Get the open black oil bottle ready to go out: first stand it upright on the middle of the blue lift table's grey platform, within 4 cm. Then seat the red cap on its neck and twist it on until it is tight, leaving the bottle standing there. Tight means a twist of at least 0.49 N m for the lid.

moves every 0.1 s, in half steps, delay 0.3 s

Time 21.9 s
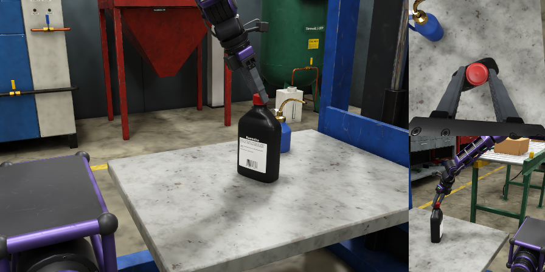C518 R539553489543589513530499405038e464445429

R493524494499538504500
R491524494501528504500
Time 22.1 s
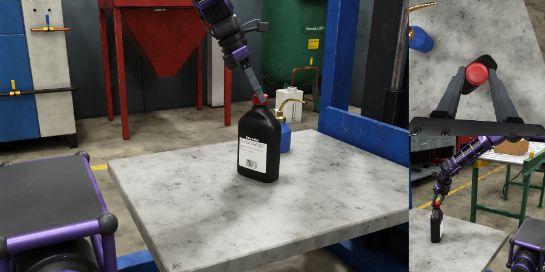C518 R539553489546589499500499400038e461448435

R491524494501516504500
hold
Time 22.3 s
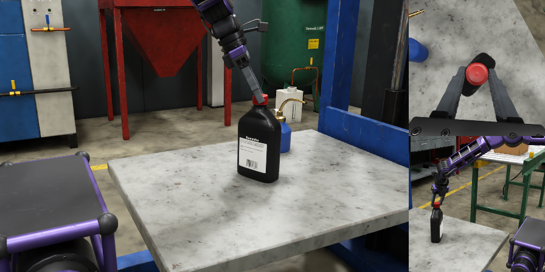C518 R539553489545589491483499401038e458453438

hold
R497514497501502502500
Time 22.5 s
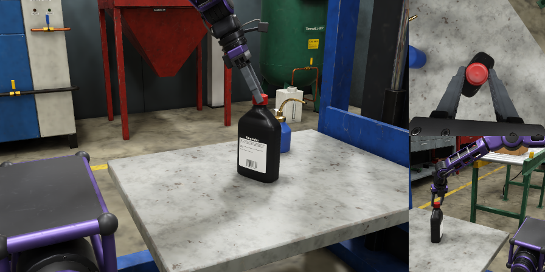C518 R539553489544589488475499403038e457456440

R498504500501502502515
hold
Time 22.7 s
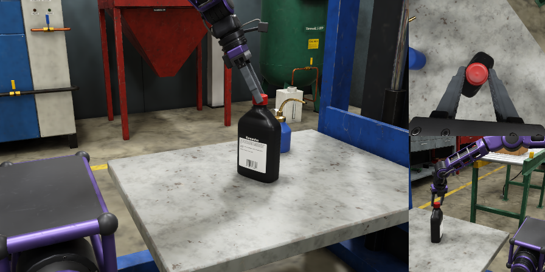C518 R539553489544589488474499403038e457457440

R502500500502500500500
hold
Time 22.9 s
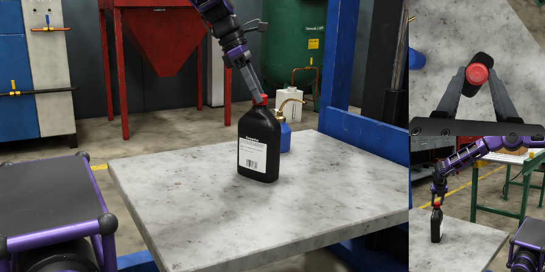C518 R538553489544589487474499404039e457457440

R500498500500498500500
R500500502500482500500
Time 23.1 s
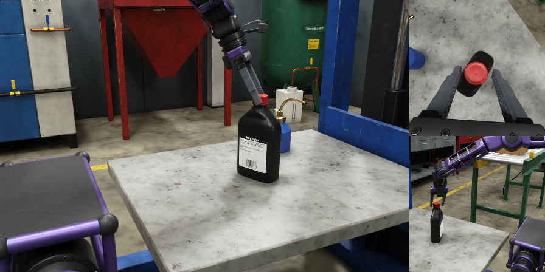C518 R538554489543589487473499404053e457457440

R501500502500462500500
R501498502500444500500
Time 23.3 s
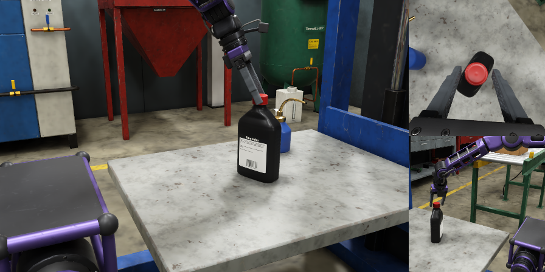C518 R538554489544589488474500404053e457457440

R501500504500432500500
R500500506502422500500
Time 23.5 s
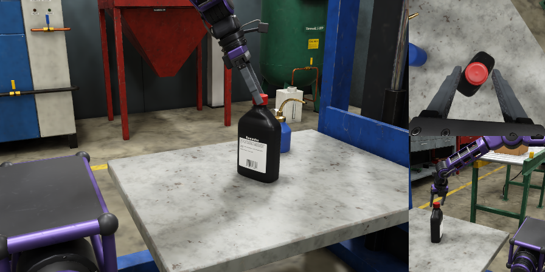C518 R538554489545589492483500402053e458455439

R499502504502414500500
R500500502500416500500
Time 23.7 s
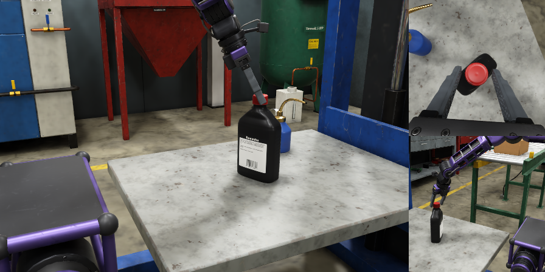C518 R538553489545589502505499400053e460449435

R500500502500420500500
R500500500502424500500
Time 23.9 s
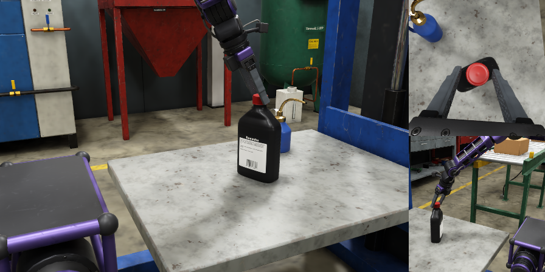C518 R538554490542589515535500406053e464445429

R500500498502426500500
R500502498502434500500
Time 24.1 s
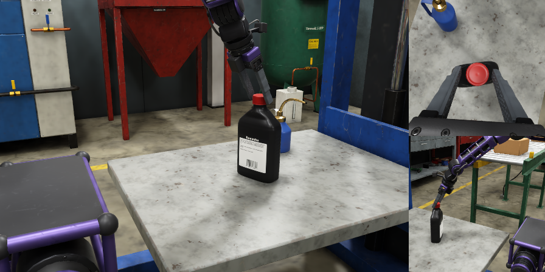C518 R538554490536589527562499422053e469445419

R499502498502446500460
R499502498500466500460
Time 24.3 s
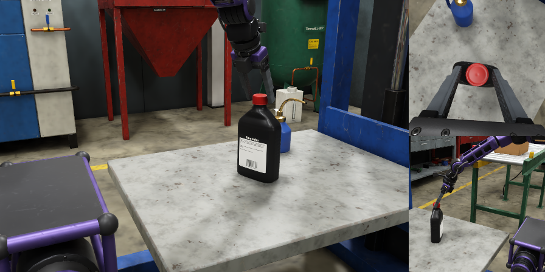C518 R538554490526589537581500442053e473451410

R500502500500486500460
R500502500500498500490
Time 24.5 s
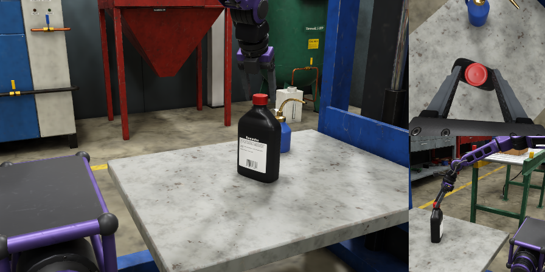C518 R538553491517589542593500462053e474459405

R500502500500500500490
R498510500500504502490
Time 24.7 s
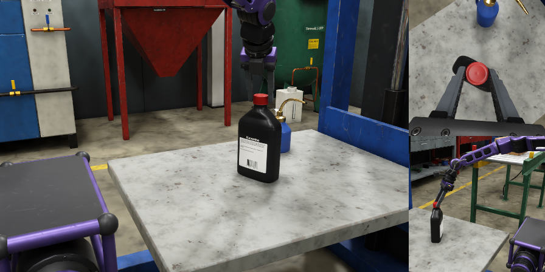C518 R538553491513589544596500472039e474463404

R495522497497510503500
R493528494497518503500
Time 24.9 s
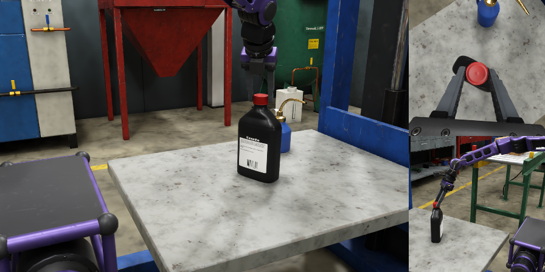C518 R538553491513589544596500472038e473463404

R495530495497526503500
R495532495497534505500
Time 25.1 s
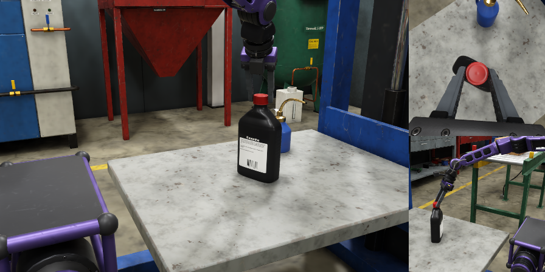C518 R538553491513589543595500470038e473463404

R495536495495540505500
R493538494495548505500
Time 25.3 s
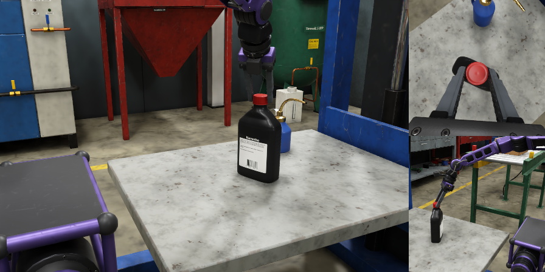C518 R537554490517589542593500463038e474462404

R492542492495554505500
R490546491495558505500
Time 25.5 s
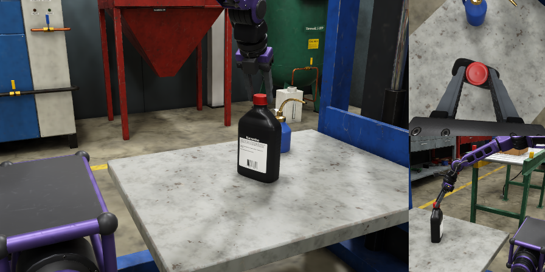C518 R538554490522589540587500451038e474458405

R490550491494560507500
R490552491494562507500
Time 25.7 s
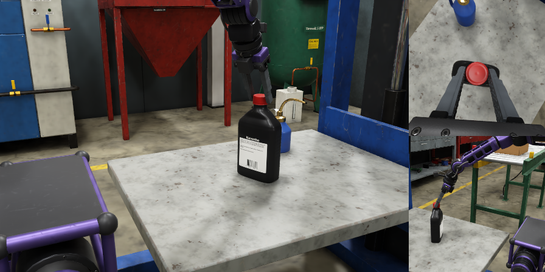C518 R538554490529589535576500435038e473454408

R488552491494564507500
R488552489494562507500
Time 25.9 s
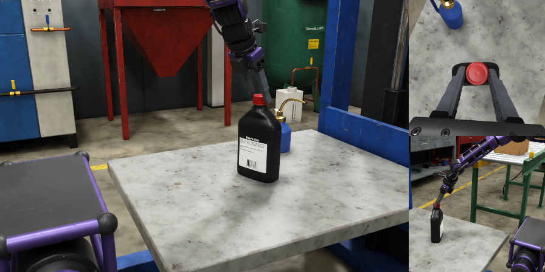C518 R538554490536589528561500421038e471448414

R486552488494560507500
R486552488494554507500
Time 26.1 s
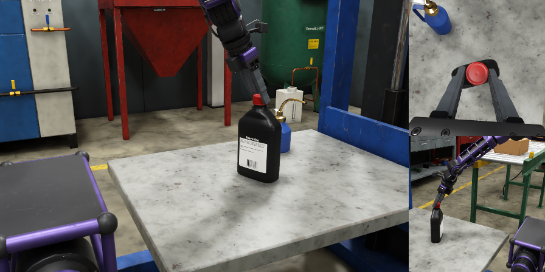C518 R538554490541589518541500409038e468446422

R486552488496552507500
R486552488496546507500
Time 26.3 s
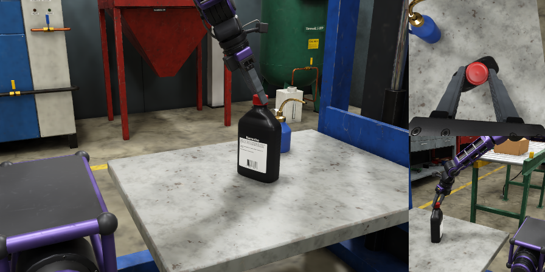C518 R538554489545589509520499402038e465447428

R485552488496538509500
R485552488496530507500
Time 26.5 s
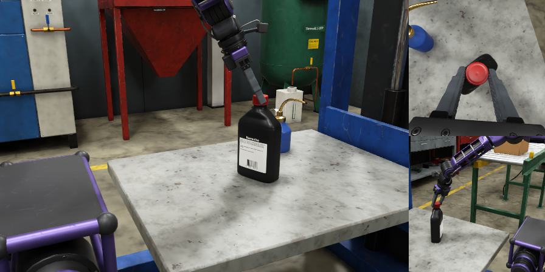C518 R538554489546589500502499400038e462449433

R483552485496522507500
R483552487498514510500
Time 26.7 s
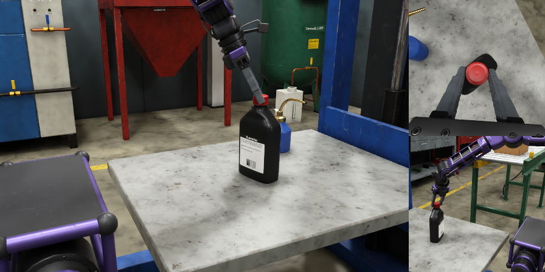C518 R539554489545589494489499401038e460454436

hold
R483552487
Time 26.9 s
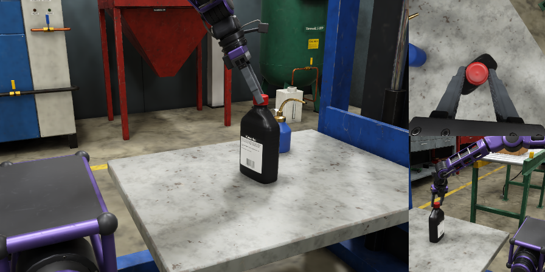C518 R539554489545589489478499403038e458458438

hold
hold
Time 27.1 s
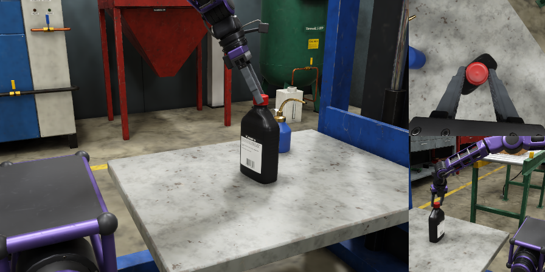C518 R539554489544589488475499403038e457460439

R488540491499504506500
R491526496499504504500
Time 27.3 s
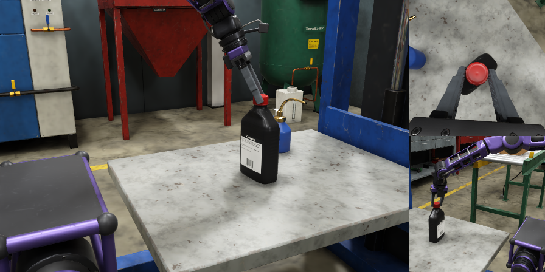C518 R539554489544589488475499403038e457460439

R497514497501504502500
R498504500502504500518
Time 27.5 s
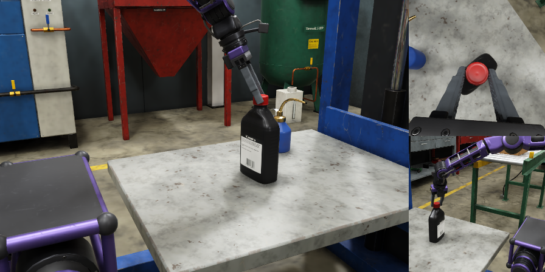C518 R539554489544589488475499403038e457460439

R500500500
hold
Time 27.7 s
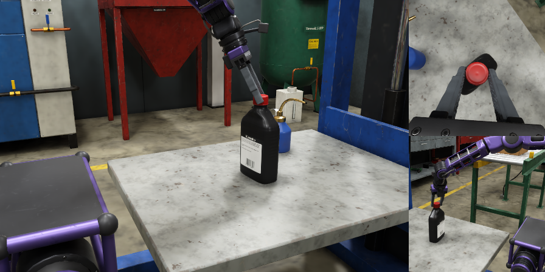C518 R539554489544589488474499403038e457459439

R500500500
R500500502502500500505
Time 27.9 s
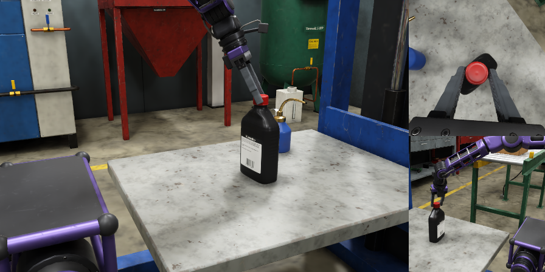C518 R538554489544589487474499404048e458458439

R495492503
R489478503500500500512e500464502
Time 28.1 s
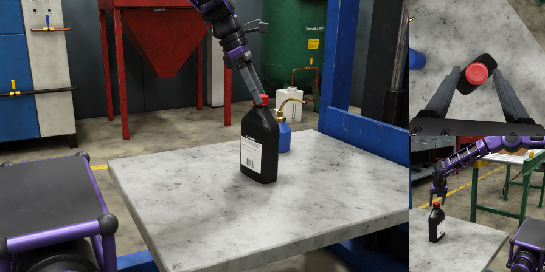C518 R539554489544589488473500404056e458458439

R481460503500496500500
R470444505500490500507
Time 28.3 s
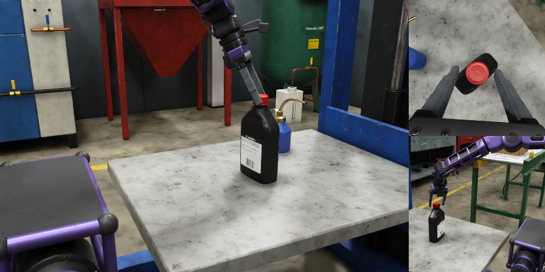C518 R538553489544589488473500404061e458458439

R464434497500482500500
R456430493500474500500
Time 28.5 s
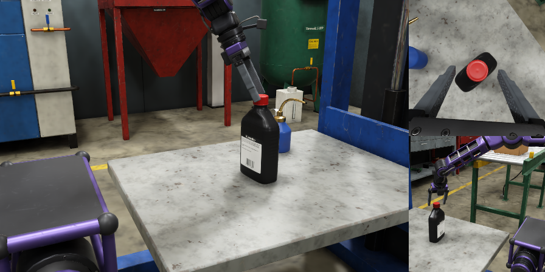C518 R537550490544589488474500404073e458454439

R456434487500472500500e487392476
R458442485498474501500
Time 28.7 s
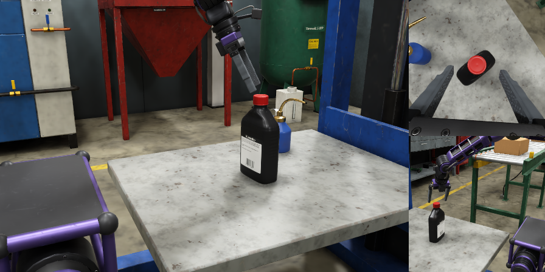C518 R533544490545589491478501402080e458444438

R466456487498478501500
R478468490500486502500
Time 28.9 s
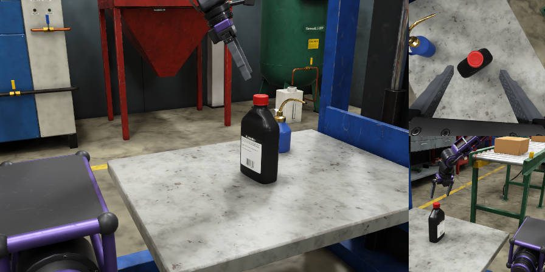C518 R529536489546589495489501401080e458431435

R486484497500492502500
hold
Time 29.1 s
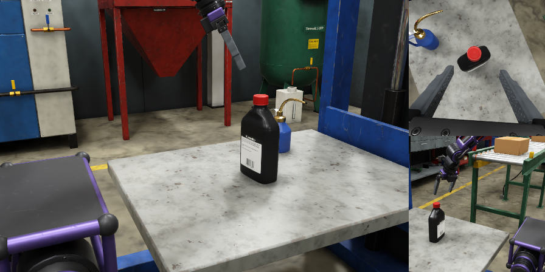C518 R524530487546589499498500400080e456421432

R500502500500500500500
hold
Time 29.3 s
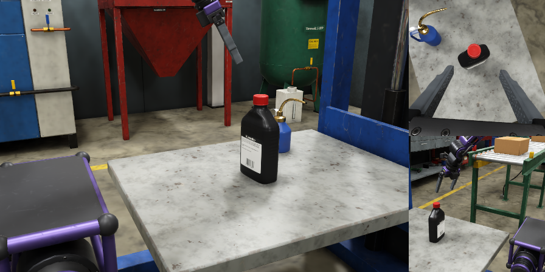C518 R522527486545589501502500400080e455415430

hold
hold
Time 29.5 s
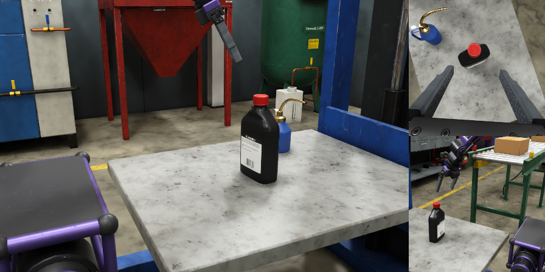C518 R522527486545589501503500400080e455414429

hold
hold
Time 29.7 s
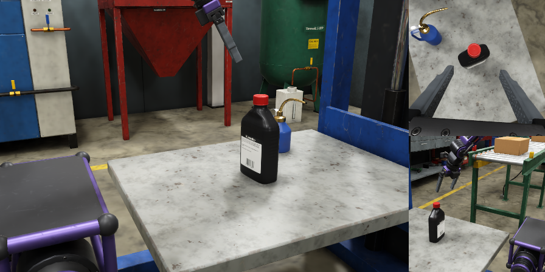C518 R522527486545589501503500400080e455414429

hold
hold
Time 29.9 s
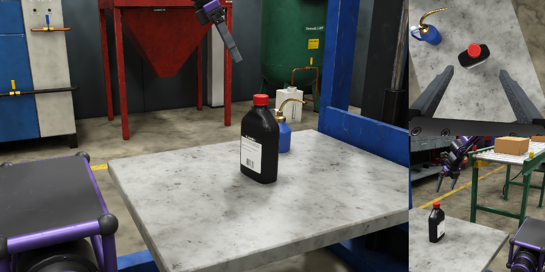C518 R522527486545589501503500400080e455414429

hold
hold
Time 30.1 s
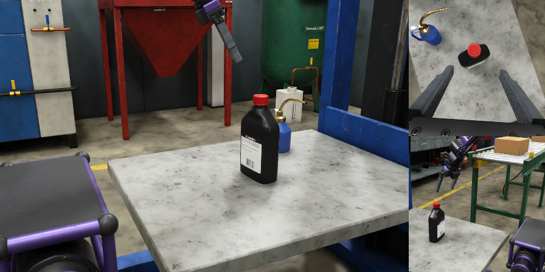C518 R522527486545589501503500400080e455414429

hold
hold
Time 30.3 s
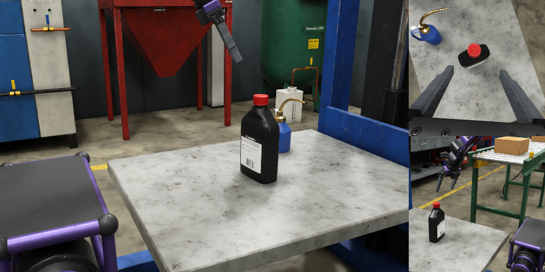C518 R522527486545589501503500400080e455414429

done
